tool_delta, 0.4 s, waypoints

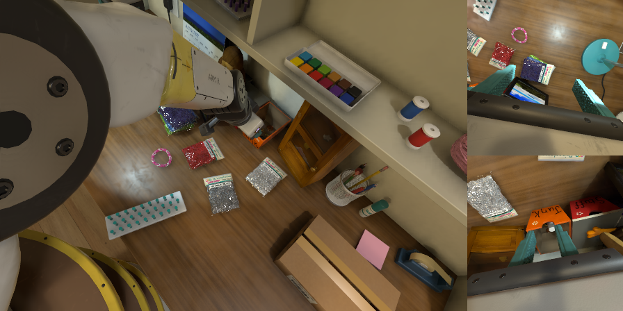R 118 527 396, 39 85 36, -68 0 73, 38. L -185 354 464, 0 100 0, -68 0 73, 110. Camera 1393, 11 86 49, 99 -13 0

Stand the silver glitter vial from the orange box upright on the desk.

R484512522500497500500 L500500500
